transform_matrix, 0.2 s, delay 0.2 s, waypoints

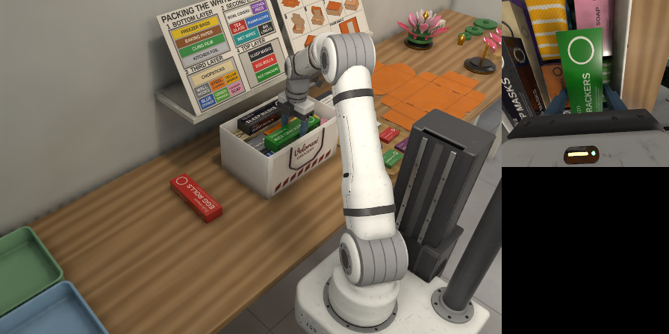R -256 -502 157, 0 0 -100, 0 100 0, 67. Base. Camera 620 241 986, -52 -55 -65, -73 68 0
matrix: -1.000 -0.004 0.004 -0.256 -0.004 1.000 -0.001 -0.502 -0.004 -0.001 -1.000 0.157; gripper: 0.067
base: 0.000 0.000 0.000

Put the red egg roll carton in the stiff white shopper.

matrix: -1.000 -0.004 0.001 -0.246 -0.004 1.000 -0.004 -0.515 -0.001 -0.004 -1.000 0.219; gripper: 0.072
